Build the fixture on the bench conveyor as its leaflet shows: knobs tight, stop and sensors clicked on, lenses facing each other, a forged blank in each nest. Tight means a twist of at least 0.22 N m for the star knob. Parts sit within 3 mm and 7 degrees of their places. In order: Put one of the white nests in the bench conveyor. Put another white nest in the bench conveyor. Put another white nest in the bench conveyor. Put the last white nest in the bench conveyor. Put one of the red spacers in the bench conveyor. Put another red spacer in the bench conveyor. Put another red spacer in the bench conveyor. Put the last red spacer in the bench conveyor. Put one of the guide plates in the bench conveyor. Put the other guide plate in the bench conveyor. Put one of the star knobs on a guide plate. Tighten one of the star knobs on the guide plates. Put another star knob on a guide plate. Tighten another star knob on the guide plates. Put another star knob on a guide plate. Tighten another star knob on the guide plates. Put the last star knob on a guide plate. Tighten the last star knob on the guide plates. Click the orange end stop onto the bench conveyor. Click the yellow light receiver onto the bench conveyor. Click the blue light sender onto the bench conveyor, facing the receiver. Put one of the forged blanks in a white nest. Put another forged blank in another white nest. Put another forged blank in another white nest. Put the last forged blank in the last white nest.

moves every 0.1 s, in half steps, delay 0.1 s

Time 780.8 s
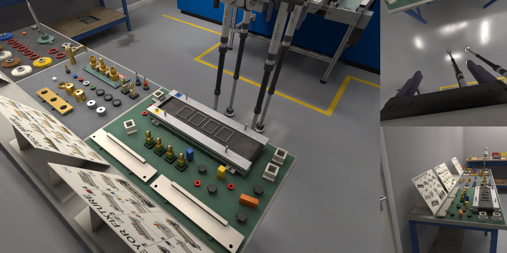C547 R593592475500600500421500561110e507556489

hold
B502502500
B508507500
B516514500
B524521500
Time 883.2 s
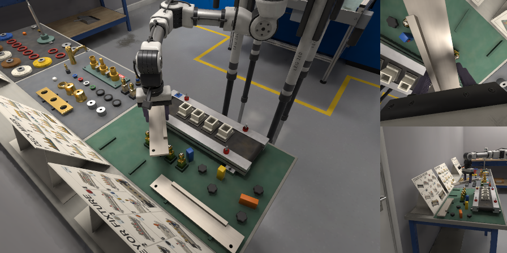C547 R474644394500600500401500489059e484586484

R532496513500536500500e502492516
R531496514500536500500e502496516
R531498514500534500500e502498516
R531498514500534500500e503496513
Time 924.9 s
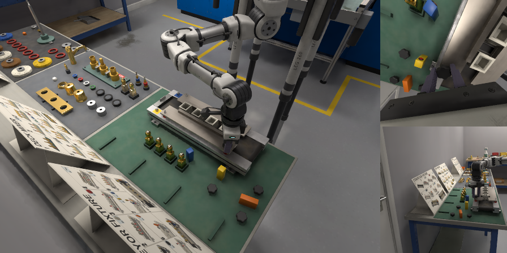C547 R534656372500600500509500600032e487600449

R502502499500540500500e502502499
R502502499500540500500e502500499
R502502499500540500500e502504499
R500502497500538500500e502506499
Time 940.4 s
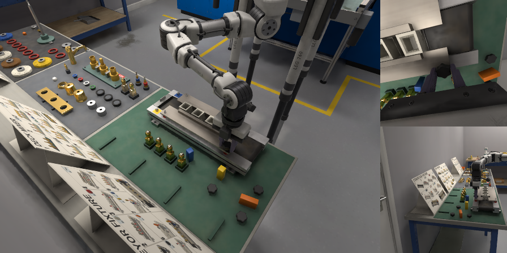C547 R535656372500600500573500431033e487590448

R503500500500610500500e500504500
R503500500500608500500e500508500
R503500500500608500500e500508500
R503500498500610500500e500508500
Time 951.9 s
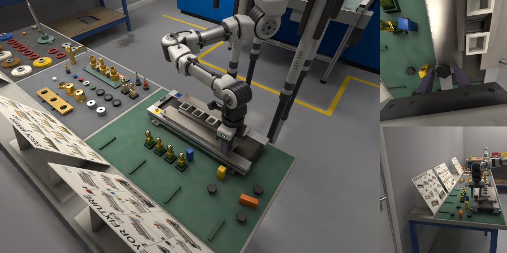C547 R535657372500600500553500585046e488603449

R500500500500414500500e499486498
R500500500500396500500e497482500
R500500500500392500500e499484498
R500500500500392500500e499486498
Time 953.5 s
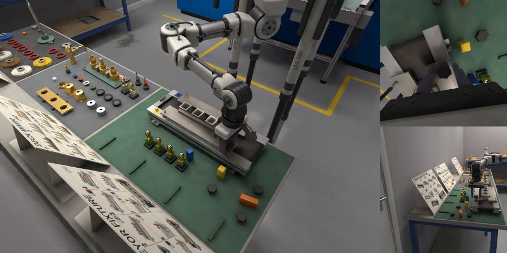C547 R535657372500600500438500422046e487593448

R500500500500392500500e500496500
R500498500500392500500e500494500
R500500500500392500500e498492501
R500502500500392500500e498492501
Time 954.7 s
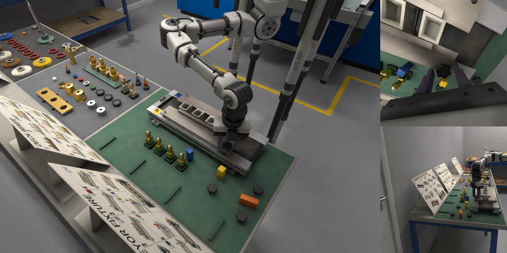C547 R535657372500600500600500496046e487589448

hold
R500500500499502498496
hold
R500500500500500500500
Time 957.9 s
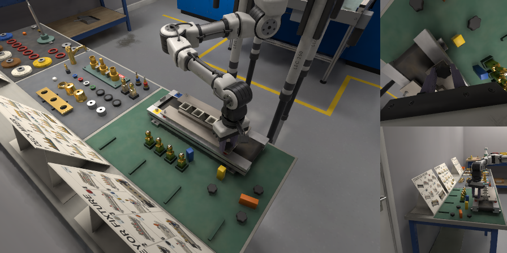C547 R535657372500600500411500454033e487594448

R502500499500542500500
R502500499500582500500e500508500
R502500499500598500500e500508500
R502500499500600500500e500508500
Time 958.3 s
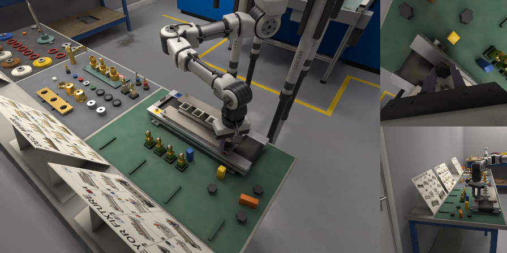C547 R535657372500600500402500482033e487595448

R502500499500602500500e500510503
R502500499500602500500e500510503
R502500499500602500500e500510503
R502500499500602500500e500512503
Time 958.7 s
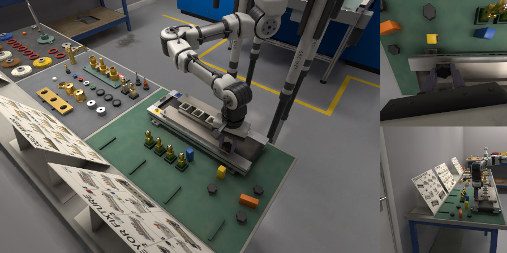C547 R535657372500600500415500553033e487597448

R502500499500600500500e501514502
R502500499500600500500e501514502
R502500499500602500500e502514499
R500500497500602500500e502514499
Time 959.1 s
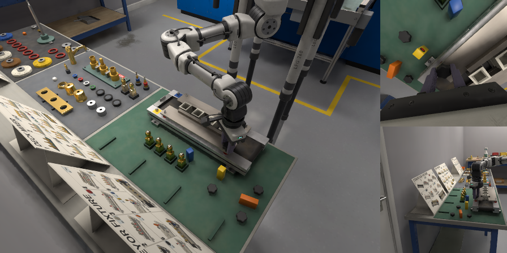C547 R535657372500600500483500599033e487600449

R502500499500600500500e501514502
R502500499500594500500e503514500
R500500500500560500500e502510499
R499500498500524500500
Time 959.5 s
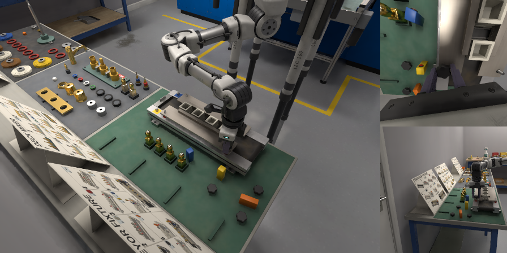C547 R535657372500600500544500590033e488603449

hold
hold
R500500500500502500504
hold
R500502500500510500500
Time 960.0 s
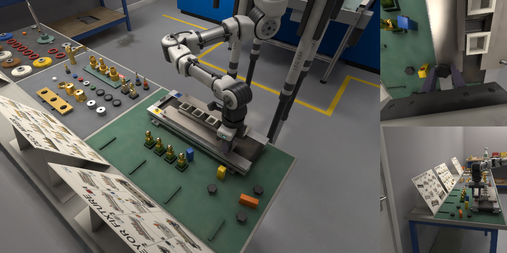C547 R535657372500600500553500585033e488603449

R500502500500518500500
R500500500500522500500
R500500500500522500500
R500500500500516500500
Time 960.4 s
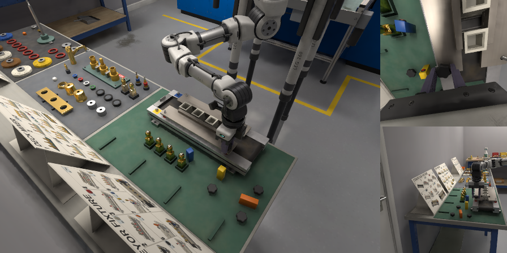C547 R535657372501600500561500579033e488604449

hold
hold
R498500501500502500515
hold
hold
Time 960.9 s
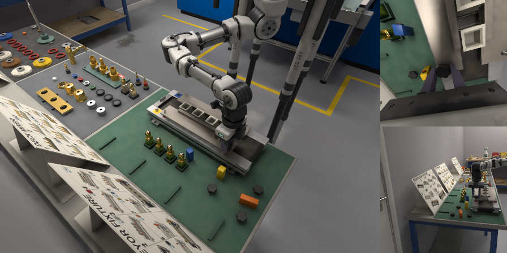C547 R535657372501600500565500576032e488604449

hold
hold
hold
hold
hold
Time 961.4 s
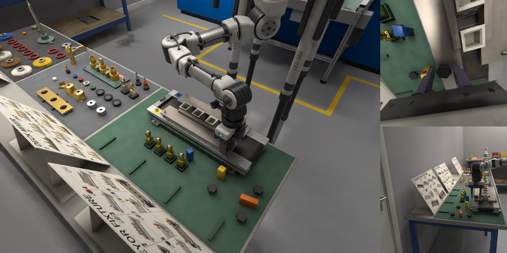C547 R535657372501600500566500575047e488604449

R502488499500492500500
R502474499500482500500
R500464497500472500500
R498464494500466500500e500472493
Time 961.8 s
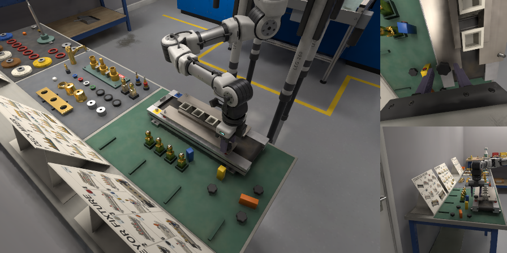C547 R535654372500600500559500581047e488603449

R494476489500462500500e502476489
R492492486500462500500e501486492
R492500483500462500500
R492498483500462500500
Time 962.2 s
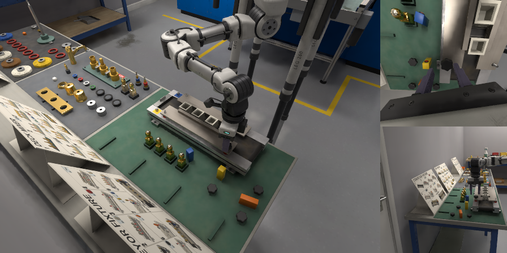C547 R534650369500600500535500594047e488599447

R492498483500462500500
R493498485500462500500
R493498485500462500500
R492498486498462501500
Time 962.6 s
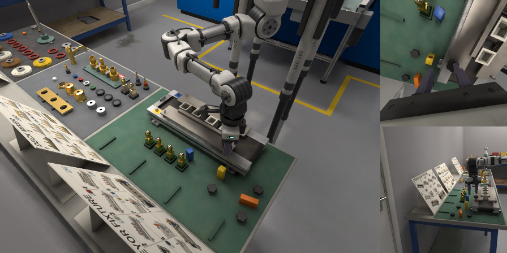C547 R532649366501600500507500600047e488598445

R491498484498462501500e501488492
R492498483500462500500
R492498483500462500500
R492498483500462500500
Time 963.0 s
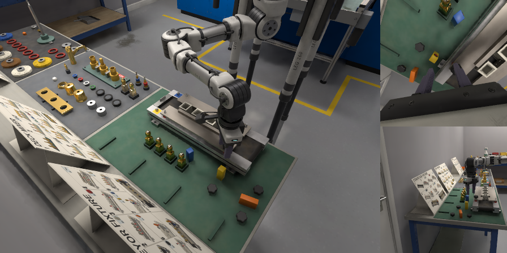C547 R531649362500600500478500598047e489597443

R492498483500462500500
R492498483500462500500
R492500483500462500500e504490489
R492502483500462500500
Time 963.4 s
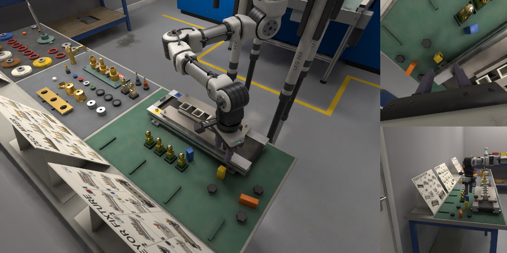C547 R529648359500600500452500587047e490596440

R493506480500462500500
R493510480500462500500
R491510482500462500500
R491510482498462501500
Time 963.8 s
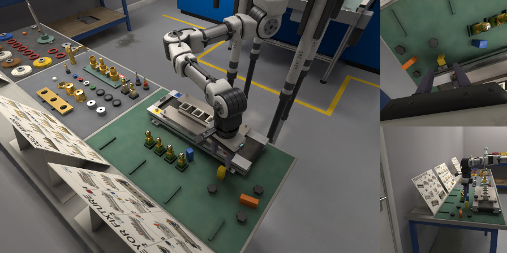C547 R527650355500600501429500570047e491596438

R491508482498460501500
R491508482500462500500e504494489
R491508482500462500500
R493508480500462500500
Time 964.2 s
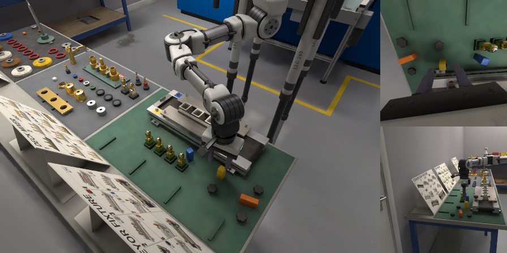C547 R525652351500600500412500547047e492596435

R493510480500462500500
R493510480500462500500
R491510482500462500500
R491510482500462500500
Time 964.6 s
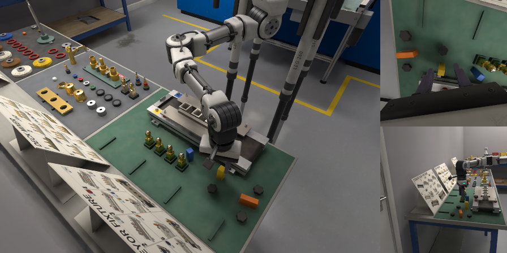C547 R524654347500600500402500520047e493596432

R491508482500462500500e506494488
R494508482498462501500
R493516485498462501500
R496526488500462500500
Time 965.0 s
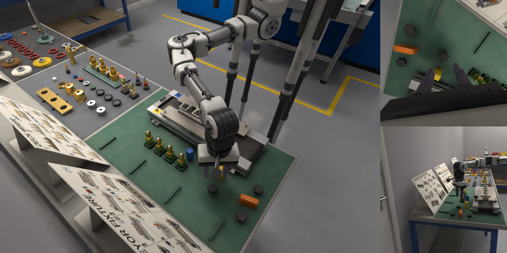C547 R522656343500600500400500491047e495596430

R496538491500470500500
R498544494500478500500
R498540497
R499530498e502508499
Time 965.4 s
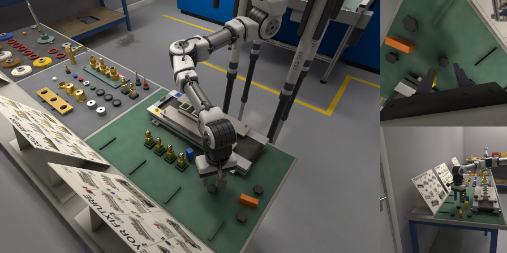C547 R521664341500600500404500471047e496600428

R500518500
hold
hold
hold
R501512502
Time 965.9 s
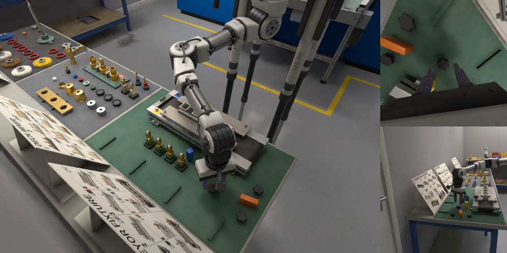C547 R521667341500600500404500471047e496601428

R502524503
R501530504
R498532501
R497532500
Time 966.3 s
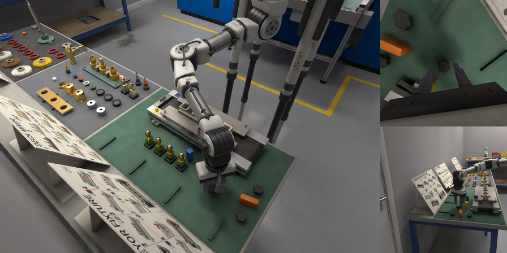C547 R521673342500600500404500471047e497604428

R499530498
R500518500
hold
R500500500
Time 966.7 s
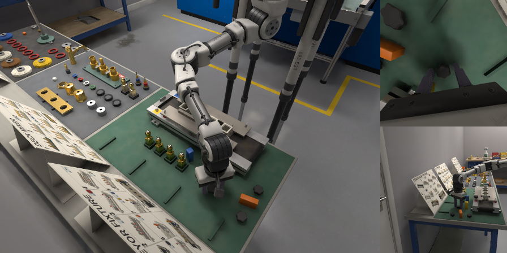C547 R521677342500600500404500471047e497607428

hold
R500500500500500500493
hold
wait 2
R500500500500500500493
